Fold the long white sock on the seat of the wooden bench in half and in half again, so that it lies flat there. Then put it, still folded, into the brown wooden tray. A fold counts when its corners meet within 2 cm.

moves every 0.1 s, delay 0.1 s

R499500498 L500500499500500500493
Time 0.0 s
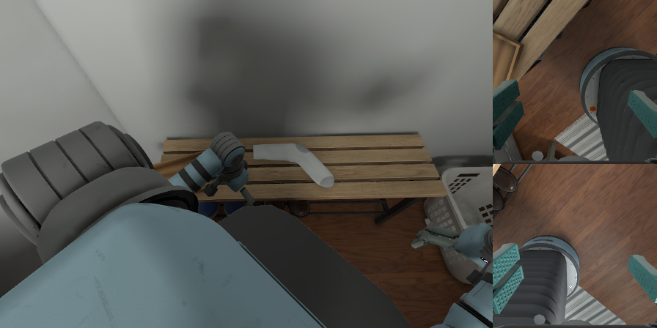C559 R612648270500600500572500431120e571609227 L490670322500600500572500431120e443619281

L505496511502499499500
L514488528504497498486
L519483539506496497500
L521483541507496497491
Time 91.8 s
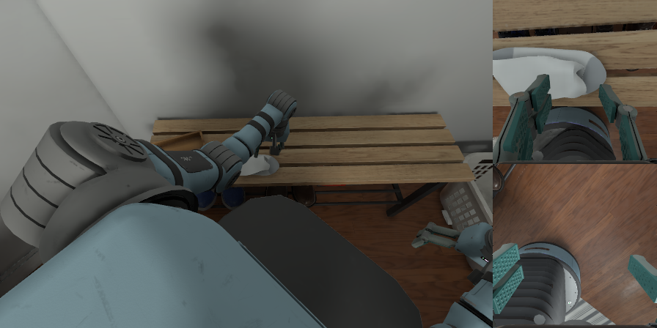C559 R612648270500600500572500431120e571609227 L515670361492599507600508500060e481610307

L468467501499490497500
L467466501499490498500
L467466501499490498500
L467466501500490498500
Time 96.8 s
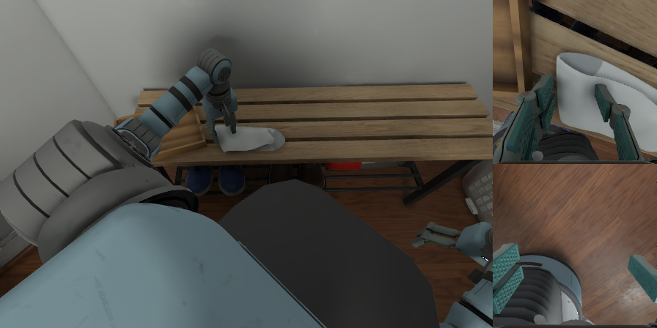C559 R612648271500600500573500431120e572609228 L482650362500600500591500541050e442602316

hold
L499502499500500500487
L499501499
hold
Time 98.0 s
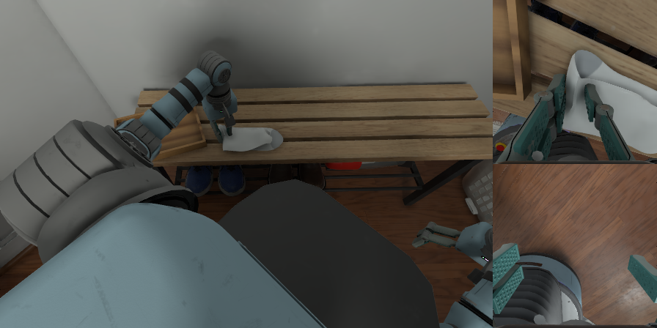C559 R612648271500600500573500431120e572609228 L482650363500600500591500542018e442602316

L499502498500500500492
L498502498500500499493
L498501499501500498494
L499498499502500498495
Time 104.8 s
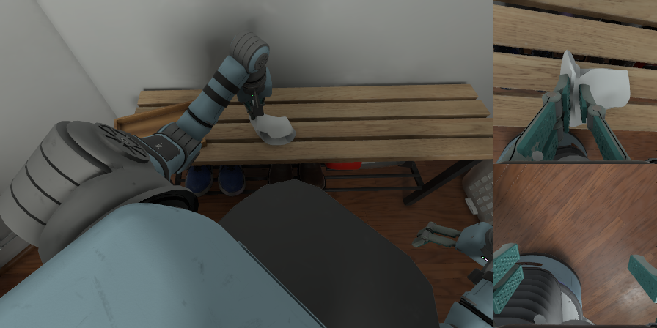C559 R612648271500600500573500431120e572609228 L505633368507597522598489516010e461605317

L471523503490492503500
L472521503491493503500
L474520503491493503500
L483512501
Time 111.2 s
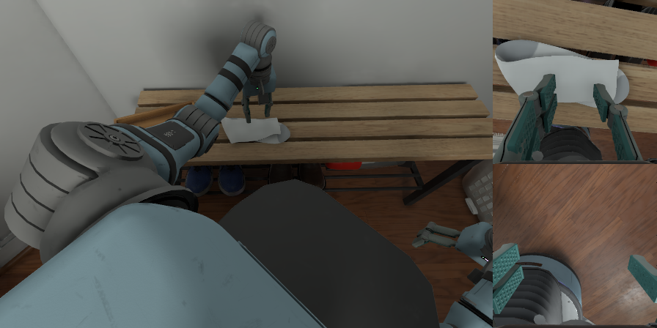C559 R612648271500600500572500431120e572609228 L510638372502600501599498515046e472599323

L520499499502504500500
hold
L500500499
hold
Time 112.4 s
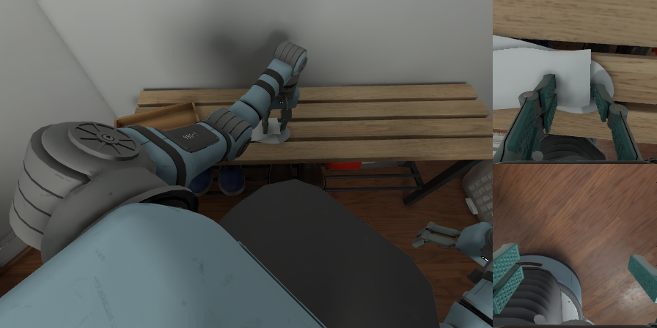C559 R612648271500600500573500431120e572609228 L521649369493600499599507509046e489597319

L499502498501500500490
L499501498500500501492
L500501498500500501490
L500500498500500502492
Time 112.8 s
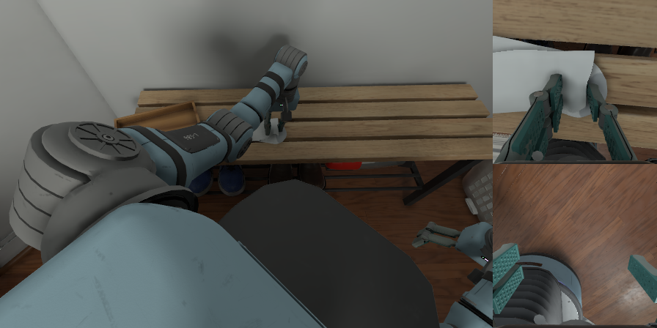C559 R612648271500600500572500431120e572609228 L521651369492600499599508509028e489598319

L500501498500500502490
L500502497500500502490
L499502497500500503500
hold
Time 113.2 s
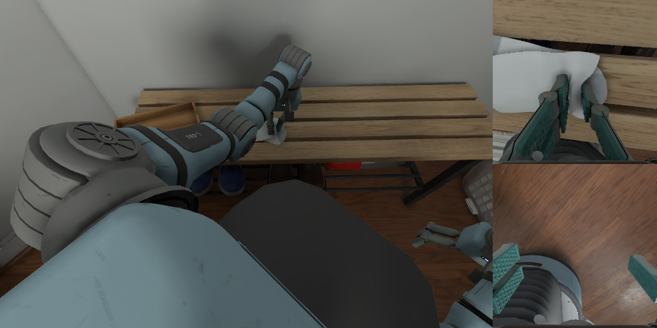C559 R612648271500600500572500431120e572609228 L521650369488599499599512509016e491597319

hold
hold
L500498497499500499500
L501494497499500498500
L501492498500500498500
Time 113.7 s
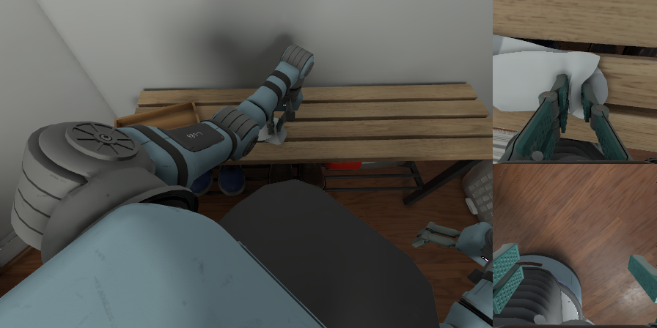C559 R612648271500600500572500431120e572609228 L521650369487599499599513509015e492596319

L500491498500500498503
L500490497500500498500
L500490497500500498500
L500494498
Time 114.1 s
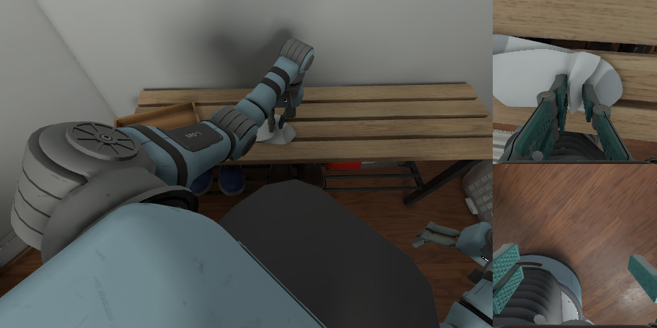C559 R612648271500600500573500431120e572609228 L522646368490600499599510508018e491596319

hold
hold
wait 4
L500500498
hold
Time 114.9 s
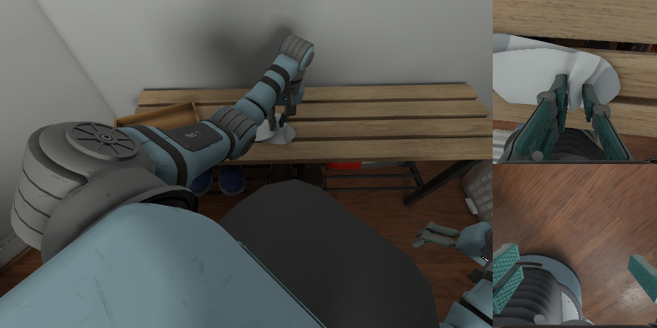C559 R612648271500600500573500431120e572609228 L522644368491600499599509508018e491596319

hold
hold
L500500494500502500500
L502500490500505500500
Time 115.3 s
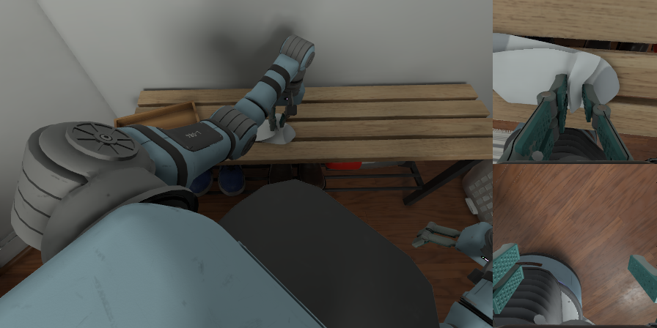C560 R612648271500600500572500431120e572609228 L523644368491600499599509508018e491596319

L503500488501506500500
L502502489500505500500
L503505491500504500500
L504508493500504500500
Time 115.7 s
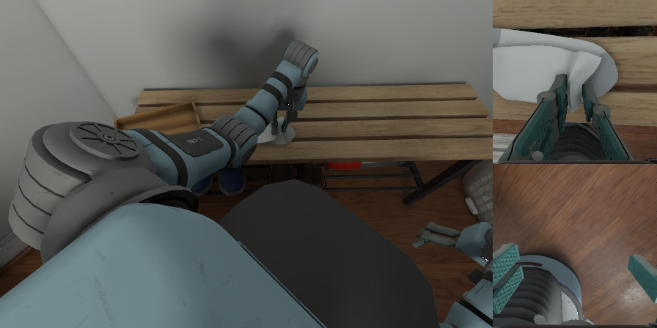C559 R612648271500600500572500431120e572609228 L524645364491600500600509500018e491599316

L505508495500503500500
L504508496500502500500
L502505497
hold
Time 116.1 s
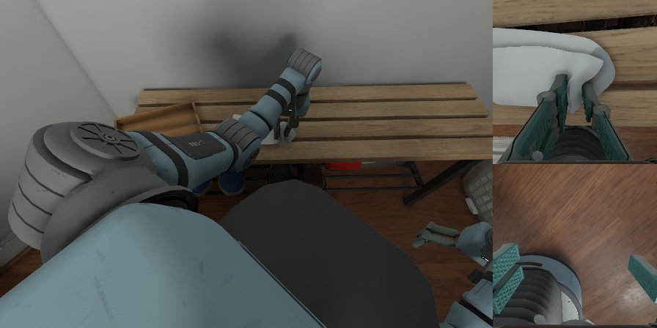C559 R612648271500600500572500431120e572609228 L526649362491600500599509496018e493600314

hold
L499502499500500496500
L499504499500500492510
L500502499500500492500
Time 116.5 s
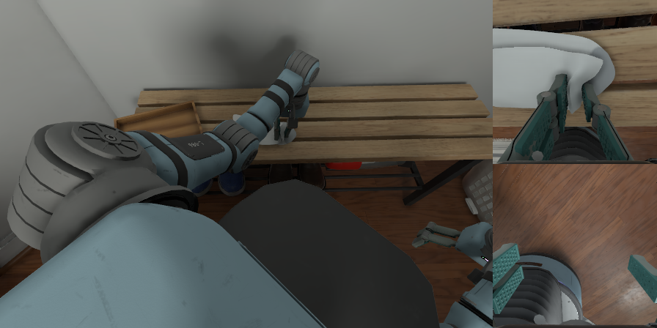C559 R612648271500600500573500431120e572609228 L526649362494600501600506496018e492601314

L502501498499500494519
L504500498499500496500
L504500498500500496511
L505500499500500495500
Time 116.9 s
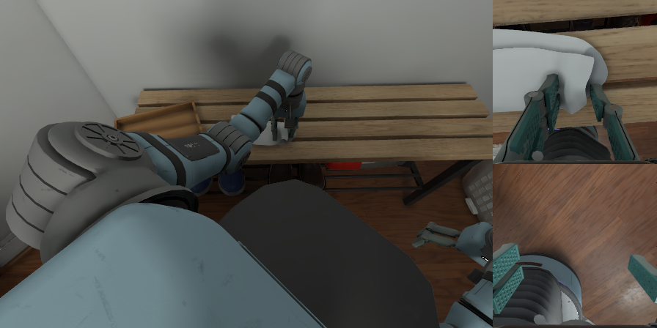C559 R612648271500600500572500431120e572609228 L528649362503600500600497496041e489602314

L504500499499500494510
L503498498499500492500
L502498498500500491500
L501499499500500494500
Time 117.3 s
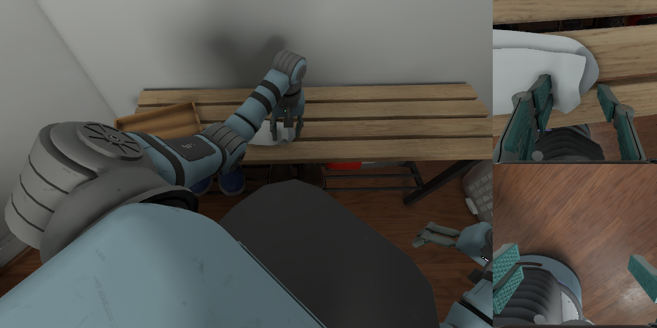C559 R612648271500600500573500431120e572609228 L530649362512599500599488496056e486603315

hold
L499500499500500499500
hold
hold
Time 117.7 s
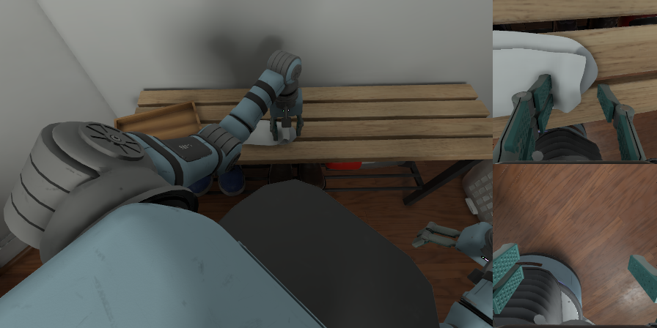C559 R612648271500600500572500431120e572609228 L530648362516599499599484496056e483604315

L501493499500500504500
L503486500500500508500
L507488502501501508500
L511493504501502505500
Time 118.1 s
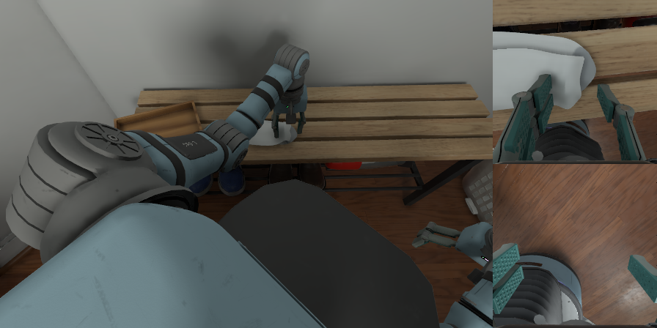C559 R612648271500600500572500431120e572609228 L532644363508600500600492495056e490600316

L512498504500502502500
L512501503
L507506501501501500500
L502510499
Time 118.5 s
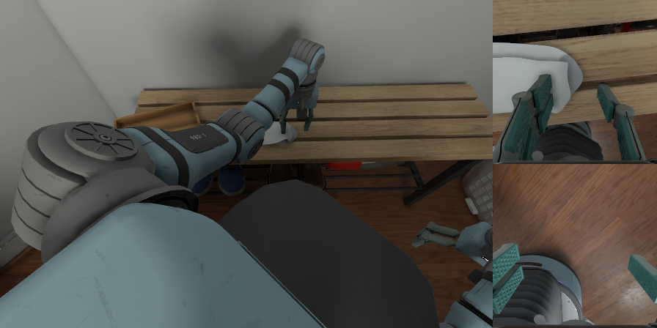C560 R612648271500600500573500431120e572609228 L536645365505600499600494493056e495596317

L500512499
L500510498
L499498498
L497485499
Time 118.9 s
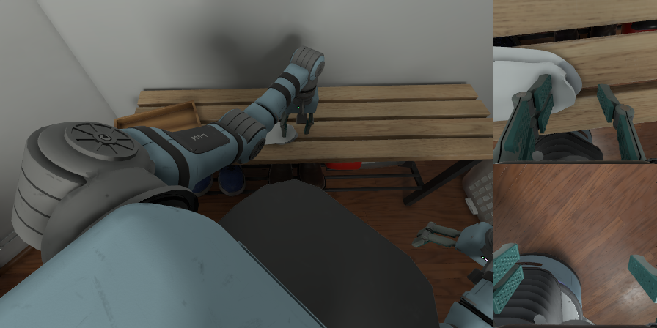C560 R612648271500600500572500431120e572609228 L537649365505600499600495493056e496596317

L493481500500499500500
L488483500500498500497
L480487502500496500497
L473490504499494501500
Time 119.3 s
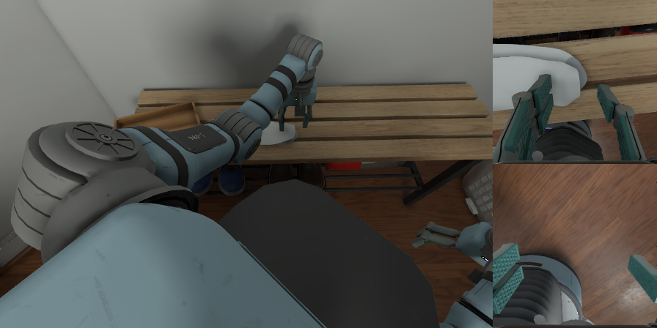C559 R612648271500600500572500431120e572609228 L533641366506600500600494495054e493596318

L471492505499494501500
L469492505500494500500
L469491504500494499500
L469491505500494499497
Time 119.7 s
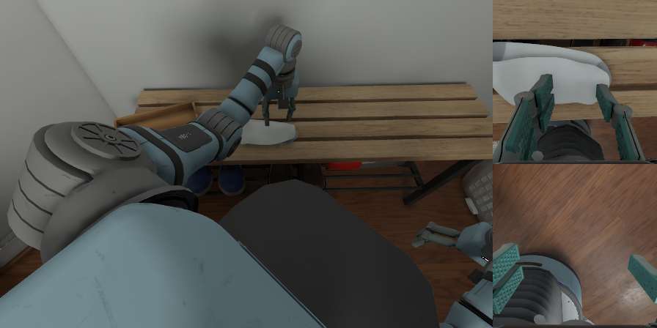C559 R612648271500600500572500431120e572609228 L519637369506600501600494505053e481599321

L469492505500494499500
L472493504501494499500
L482495502
hold
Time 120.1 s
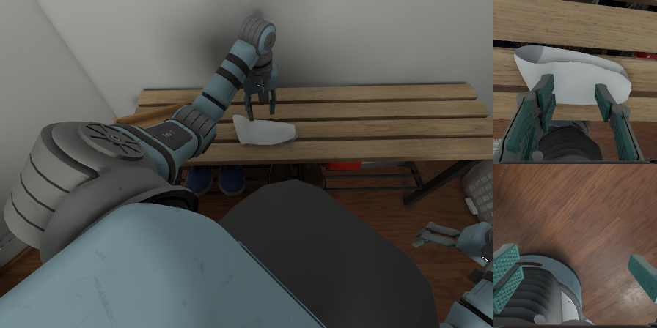C560 R612648271500600500572500431120e572609228 L509634371508600504599492512050e471599323

hold
hold
L486507497499494502500
L472514496498489504500
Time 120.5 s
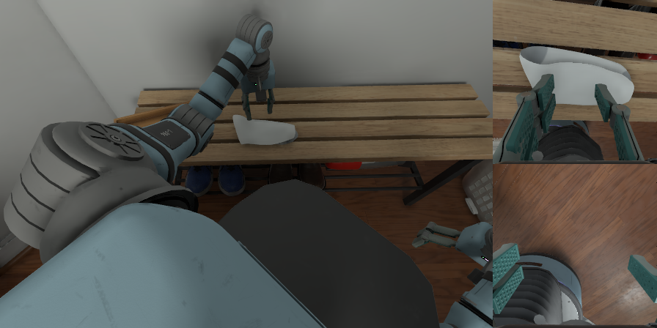C559 R612648271500600500572500431120e572609228 L508634371507600503599493513050e469599323

L469516496498488505500
L473517497498489504500
L483518497499493503497
L492519498
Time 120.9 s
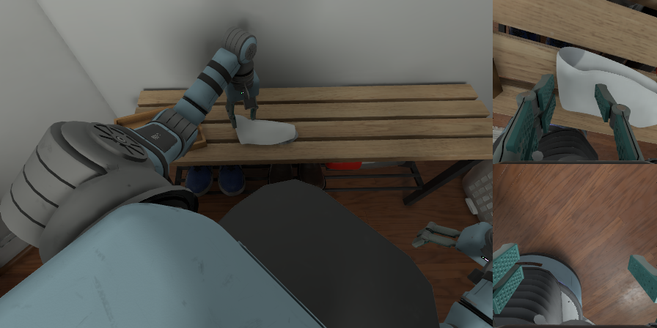C560 R612648271500600500573500431120e572609228 L496642370501600500595499530050e461601322

L498519498
L499518498
L499510498
hold
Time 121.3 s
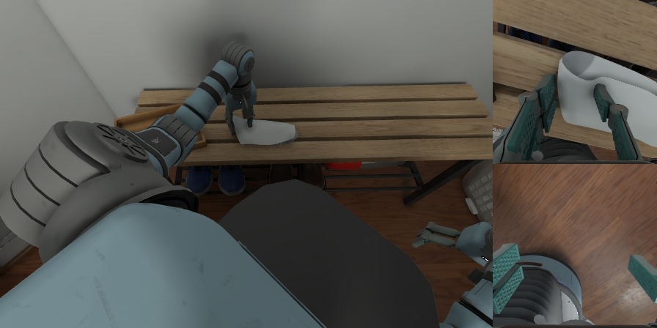C560 R612648271500600500572500431120e572609228 L495650369500600500595500531047e460603320

L500500499
L500501499500500500489
L500500499
hold
